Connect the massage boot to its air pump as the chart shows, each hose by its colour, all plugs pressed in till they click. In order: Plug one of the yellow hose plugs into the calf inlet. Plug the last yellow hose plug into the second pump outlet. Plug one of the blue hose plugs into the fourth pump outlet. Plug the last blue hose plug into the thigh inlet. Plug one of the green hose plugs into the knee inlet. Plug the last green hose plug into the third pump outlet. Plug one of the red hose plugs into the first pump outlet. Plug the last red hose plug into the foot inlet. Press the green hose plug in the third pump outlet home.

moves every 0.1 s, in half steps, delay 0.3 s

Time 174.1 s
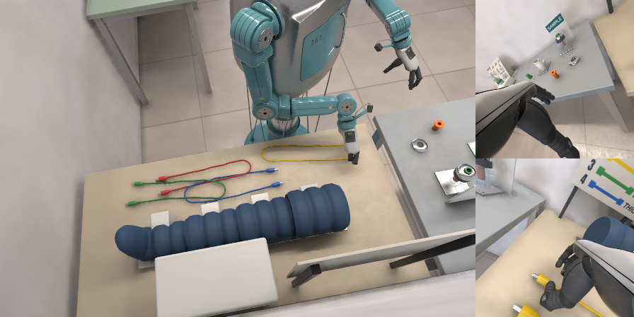C563 R596772387523597500496500400017t517524606i517569606m506544573e512724417 L647749459500600500430500571096t515512623i521394624m504394625e617707548

Rt500501500i500500501m500500501
Ri500501500m500500501
Rm500500501
Ri500501500
hold
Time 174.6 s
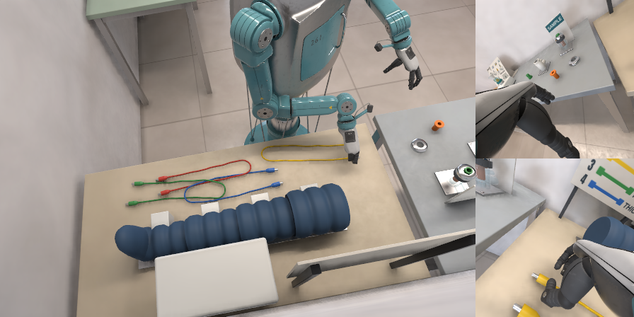C563 R596772387523597500496500400013t517527606i517566607m506543574e512724417 L647749459500600500430500571096t515512623i521394624m504394625e617707548

hold
R500502500
R501506498500498500500
R501514498500494500500
R501520498499492502500
R501526496499492502500
R501528496500492500500
R501526498
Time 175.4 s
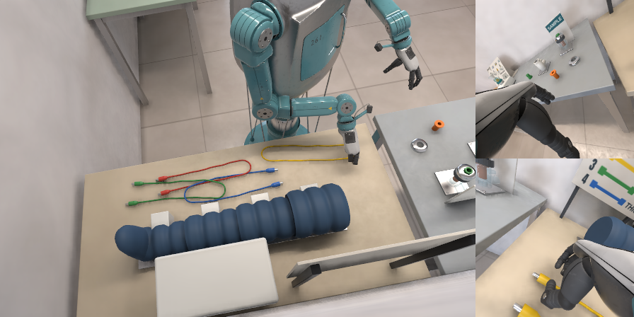C563 R596774387523597500498500400016t517525606i517568608m506544575e512724416 L647749459500600500430500571096t515512623i521394624m504394625e617707548

R500524500500498500500
R502516501
R503510500
hold
hold
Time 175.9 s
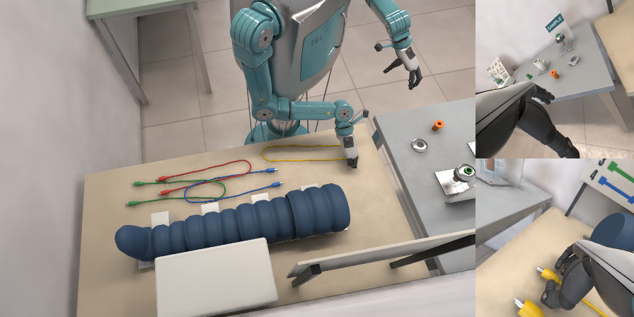C563 R596780387522597501504500400016t517525606i517568608m506544575e512724416 L647749459500600500430500571096t515512623i521394624m504394625e617707548

hold
R500500500
R500502500
hold
R500502500
R500504500
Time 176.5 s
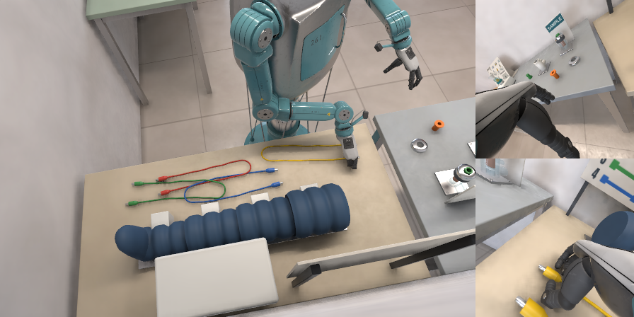C563 R597782387522597501504500400016t517525606i517568608m506544575e512724416 L647749459500600500430500571096t515512623i521394624m504394625e617707548

hold
R500502500
hold
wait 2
R500502500
hold
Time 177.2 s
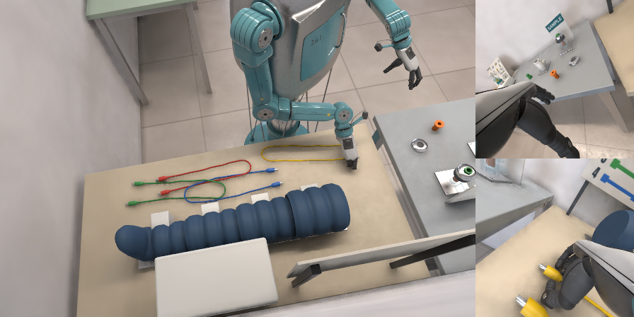C563 R597783386522597501504500400016t517525606i517568608m506544575e512724416 L647749459500600500430500571096t515512623i521394624m504394625e617707548

R500502500
R500504500
hold
R500504500
Rt501500501
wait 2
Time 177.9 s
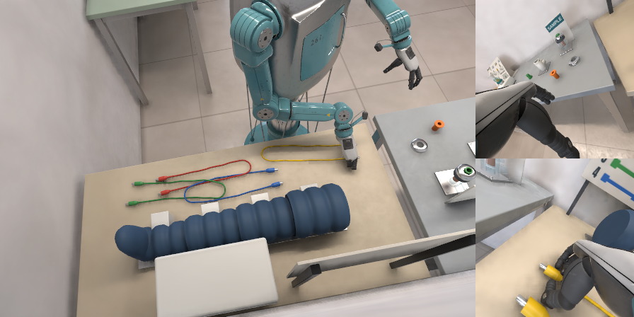C563 R597783387523597501504500400016t517525606i517568608m506544575e513724416 L647749459500600500430500571096t515512623i521394624m504394625e617707548

Rt501505500i500495500
R500502500
hold
Ri500495500
Rt500497500i501495500
Ri501495500
Ri500495500
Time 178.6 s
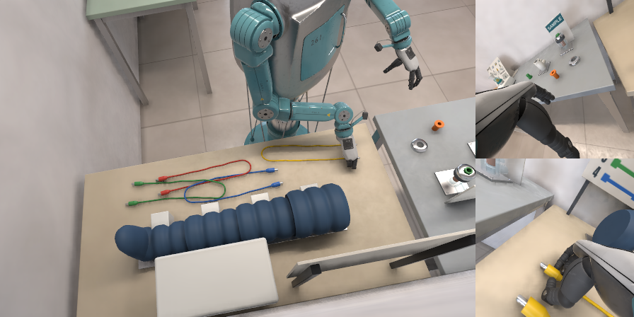C563 R597783387522597501504500400009t518529606i518564608m506544574e513724416 L647749459500600500430500571096t515512623i521394624m504394625e617707548

Ri500495500
Ri500495500
Rt500501500i500499499
Rt500504499i501498498m500500498
Rt500507498i501496497m500500497
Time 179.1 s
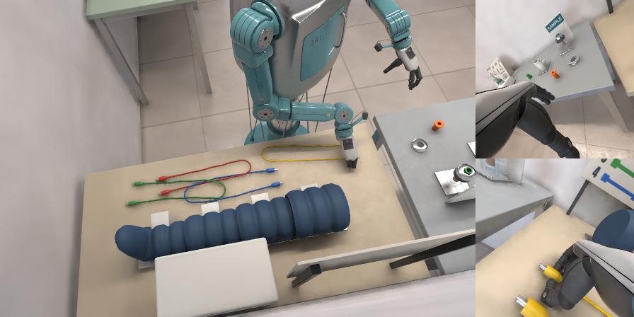C563 R597783386522597501504500400009t518527606i518558608m506543574e513724416 L647749459500600500430500571096t515512623i521394624m504394625e617707548

Rt500507498i501495497m500500497
Ri501494498m500500497
Ri501493497m500500497
Rt500504498i501492497m500500497
Rm500500497
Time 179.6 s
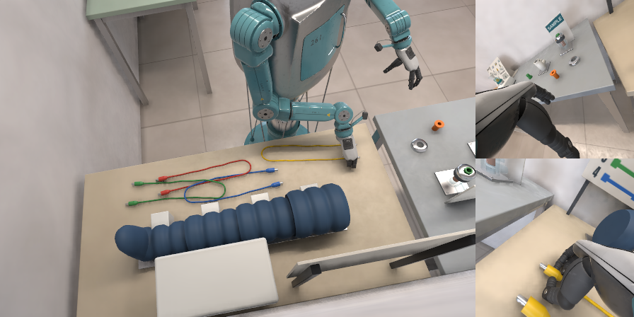C563 R597783387522597501504500400005t518531606i519558608m506544572e513724416 L647749459500600500430500571096t515512623i521394624m504394625e617707548

Rm500500497
hold
Rm500500497
R500498500
R500494500
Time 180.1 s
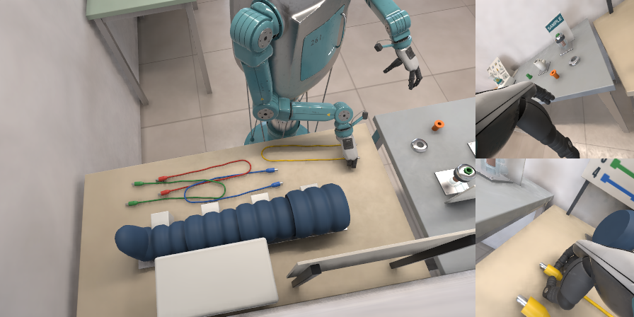C563 R597783387522597501504500400004t518532607i518558608m506544567e513724416 L647749459500600500430500571096t515512623i521394624m504394625e617707548

R500490500t500502498m500501498
R500486500t499499499i501494497
R500482500m500501499
R500480500m500500501
R500480500
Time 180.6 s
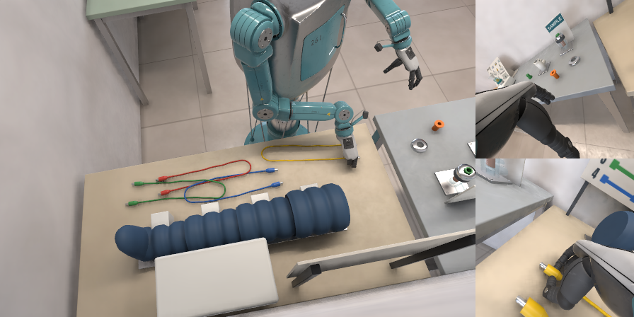C563 R597782387522597501504500400005t518532607i518559609m506544564e512724416 L647749459500600500430500571096t515512623i521394624m504394625e617707548

R500480500
R500480500
R501478498
R501478498
R500482500
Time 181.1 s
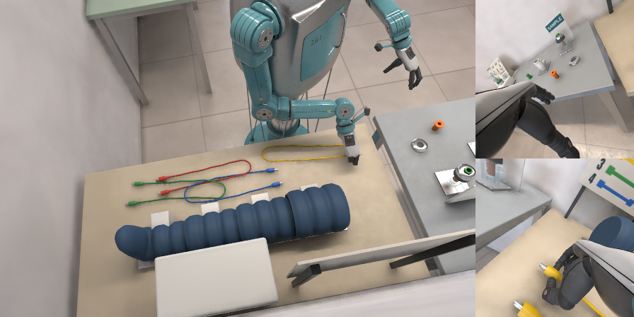C563 R597777387522597501504500400007t517530607i518558608m506545564e512724416 L647749459500600500430500571096t515512623i521394624m504394625e617707548

R499484502
R499488502
R500492500
hold
hold
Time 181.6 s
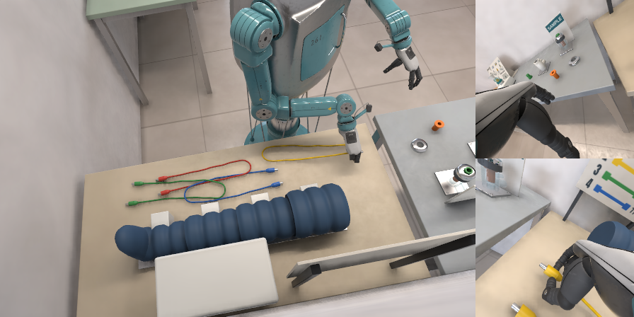C563 R597771387522597501504500400007t517530607i518558608m506545564e511724416 L647749459500600500430500571096t515512623i521394624m504394625e617707548

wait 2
R498500499t500502498m500500501
R496498499500502500500t500504498i501493496
R488496499500504500500t500505498m500500499e491500491
R484494498500506500500i502491496
R481494496500508500500e489500485
R478496497500508500500
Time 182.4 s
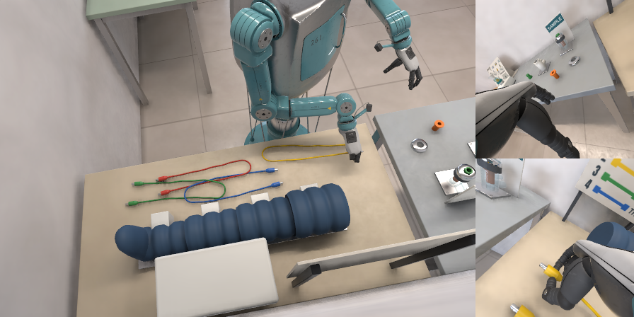C563 R596770387522597501503500400006t518530606i518558608m506544565e511724416 L647749459500600500430500571096t515512623i521394624m504394625e617707548

R478494497500508500500
R477494498500510500500e486500500
R477494498500510500500
R477496498499508502500
R480496498500508500500
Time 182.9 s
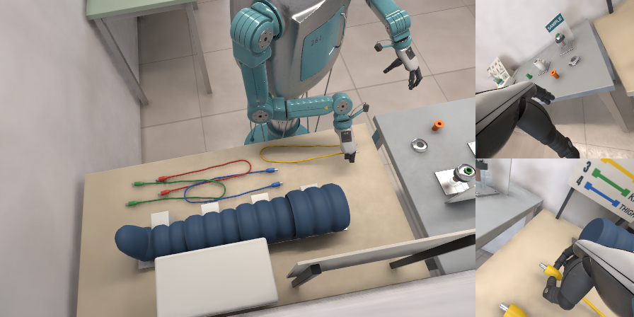C563 R591769386523597499497500400005t518531607i519558609m506544563e507725414 L647749459500600500430500571096t515512623i521394624m504394625e617707548

R482496497500508500500
R487496498
R491498499500502500500
R496500499500502500500
hold
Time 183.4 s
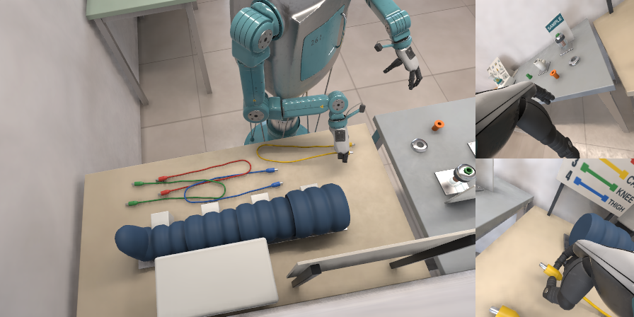C563 R585768385523597497489500401005t518531607i519558609m506544563e504725415 L647749459500600500430500571096t515512623i521394624m504394625e617707548

hold
R493500500500502500500t500505497i501489494
R481498499502504501500t501507496i502487493m500501499
R465496495503510500500
R450492491503514500500
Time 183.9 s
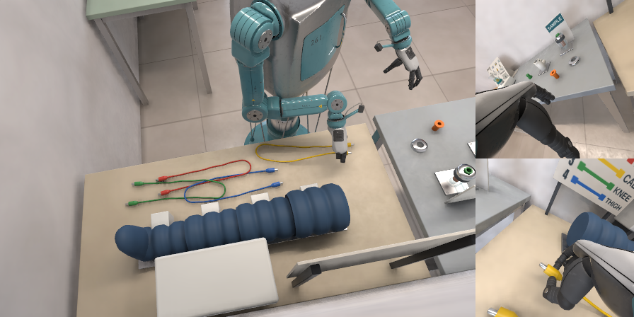C563 R584767385523597497487500401005t518531607i519558609m506544563e503725415 L647749459500600500430500571096t515512623i521394624m504394625e617707548

R434492493503518500500i497488492
R427492492504522498500e447494506
R424492493506522499500
R423492492506522499500t502508495i502485491
R424492490504522498500t501506496i503487493
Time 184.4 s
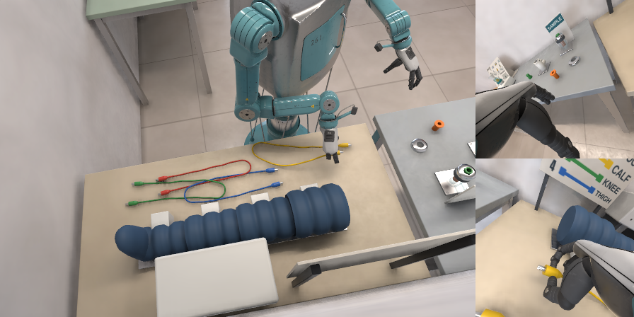C563 R576766384523597497479502402004t517532606i525557609m506545563e495724417 L647749459500600500430500571096t515512623i521394624m504394625e617707548

R425492491503522500500
R425492491504522501500i501487492
R424494490506522499500e445482508
R424496490504522498500
R425498488504524498500
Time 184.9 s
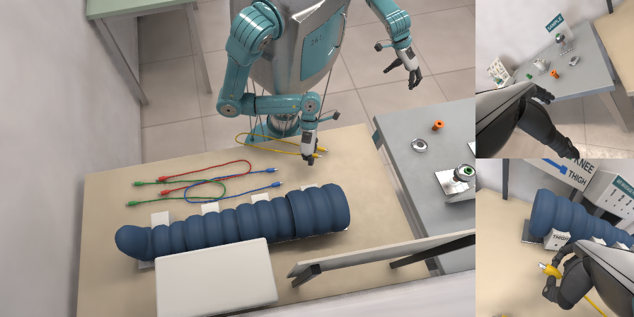C563 R553764382524597496458507409004t519532606i526557609m506545563e480721420 L647749459500600500430500571096t515512623i521394624m504394625e617707548

R425500488505524496500t503506496i495487491
R425502488503524495500e446468513
R422502489503524495500
R422502486504524498500i502487492
R423502487504524498500
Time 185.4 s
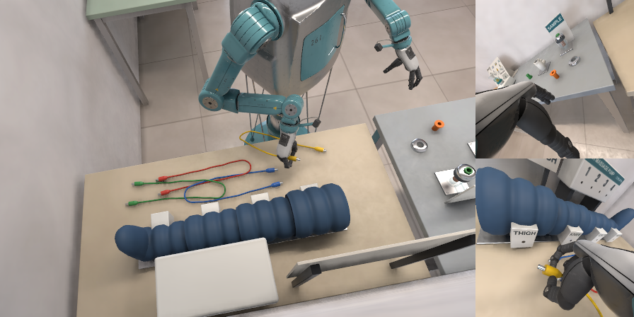C563 R535763379525597495442512419004t518533606i526557609m506545563e466716424 L647749459500600500430500571096t515512623i521394624m504394625e617707548

R424502486503524495500
R424502486503522495500e457460516
R424504486505522496500
R423504485505524496500
R423506485502524497500t499506497e470464518
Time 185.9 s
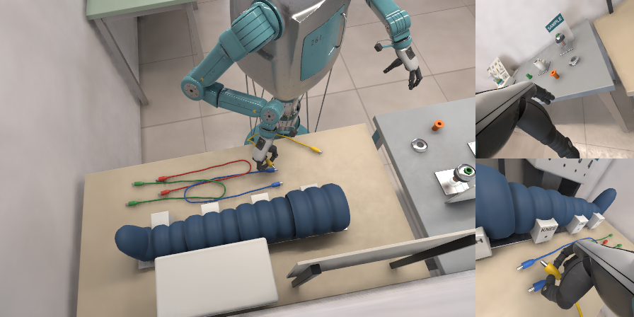C563 R512763376529595493425518436005t521532606i521558609m506545563e453706429 L647749459500600500430500571096t515512623i521394624m504394625e617707548

R424506486502522497500
R424508483503522495500
R427510482503520495500
R429514479503520495500
R430518478503518495500e486480500
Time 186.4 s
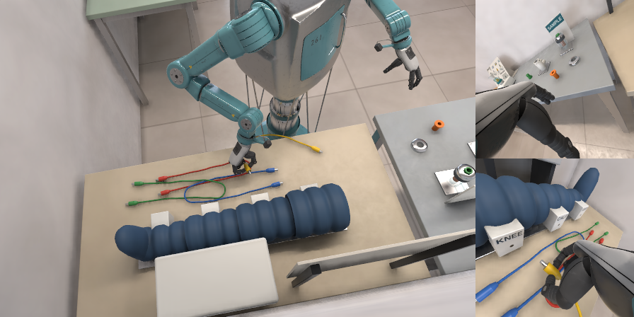C563 R492764372531595490414523454005t521532606i521558609m506545563e444696434 L647749459500600500430500571096t515512623i521394624m504394625e617707548

R430522475502518497500
R431524473502518497500
R434526475503516495500
R440524477503514495500t499507496i500486491e493492485
R449520479501512496500t499506497
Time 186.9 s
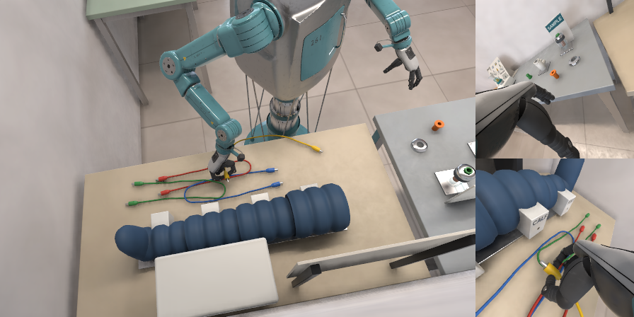C563 R473769367534593487409529471005t521532606i521558609m506545563e440690436 L647749459500600500430500571096t515512623i521394624m504394625e617707548

R463514483501508498500i500487492
R478508489500506500500
R491504496
hold
hold
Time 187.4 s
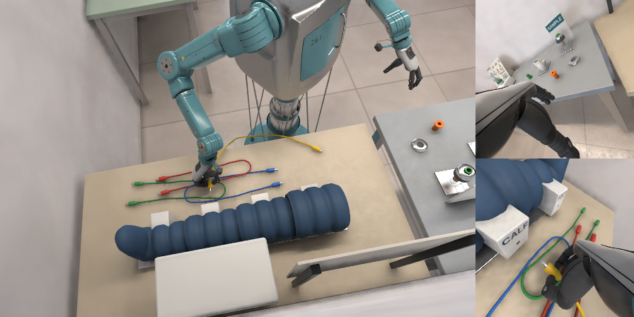C563 R458774361536592485408534483005t520532607i519558609m506545563e439689433 L647749459500600500430500571096t515512623i521394624m504394625e617707548

hold
hold
hold
hold
hold
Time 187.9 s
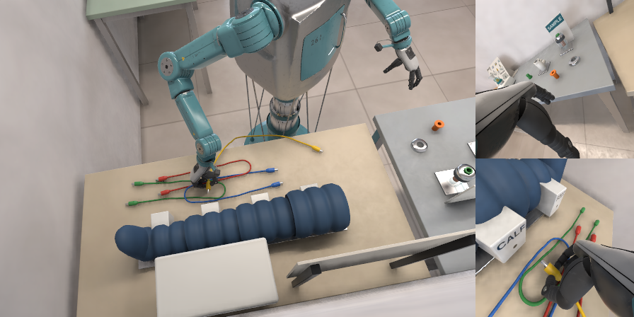C563 R457775360536592485407534484005t520532607i519558609m506545563e440690433 L647749459500600500430500571096t515512623i521394624m504394625e617707548

R500500497501498498500
R499500494503496500500
R501498488503494500500
R502498484503492500500
R502498480504490501500
R503500478504490501500
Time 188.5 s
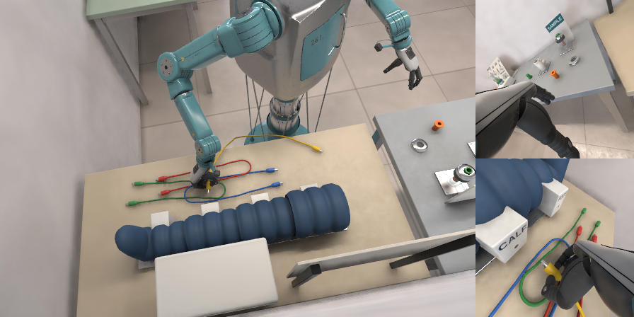C563 R457775360537592486408534483005t520532607i519558609m506545563e439689432 L647749459500600500430500571096t515512623i521394624m504394625e617707548

R503500478504488501500
R502500480504488501500
R502500480504490501500t498506497
R503500482504492501500
R502500487503492500500
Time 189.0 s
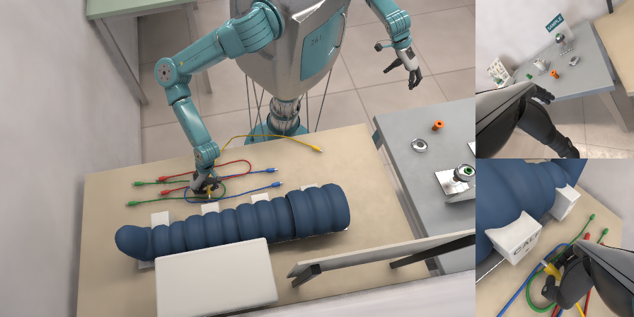C563 R458775354537593493410535475005t520532607i519558609m506545563e438688425 L647749459500600500430500571096t515512623i521394624m504394625e617707548

Re496492485
R500500497
hold
hold
hold
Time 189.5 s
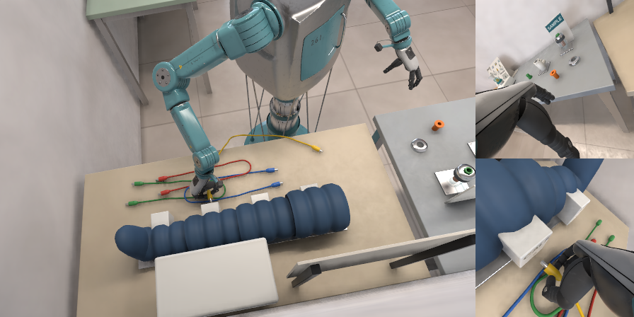C563 R458775351538593498411535471005t519532607i519558609m506545563e437687420 L647749459500600500430500571096t515512623i521394624m504394625e617707548

R501502498502500501500
hold
R501500496
R500500493
R501500491
R500500493
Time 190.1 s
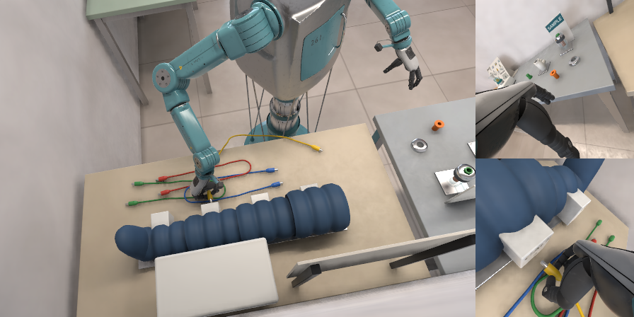C563 R458775351537593499411535471005t519532607i519558609m506545563e437687419 L647749459500600500430500571096t515512623i521394624m504394625e617707548

R500498493500502500500
R501498491
R501498491
R500500493
hold
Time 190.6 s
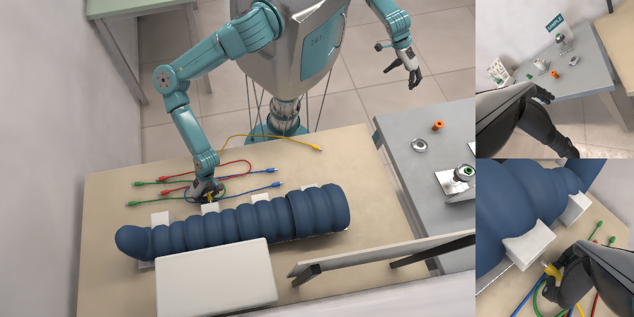C563 R458775349537593498411535472005t519532607i519558609m506545563e438688417 L647749459500600500430500571096t515512623i521394624m504394625e617707548

R501500498
R502500497
R501500496
R501500496
R501500496t498506496i502487492
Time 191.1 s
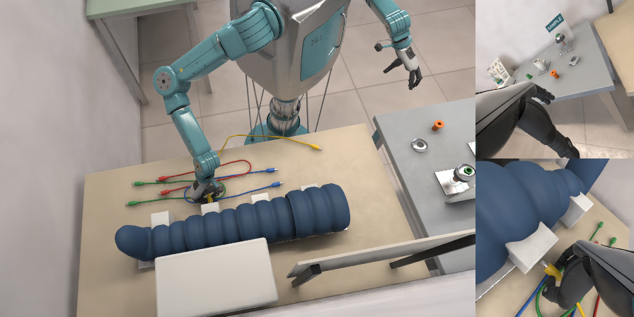C563 R459775347537593498411535472005t519532607i519558609m506545563e438688416 L647749459500600500430500571096t515512623i521394624m504394625e617707548

hold
R501500496
hold
R501500496
R502500494t501506496
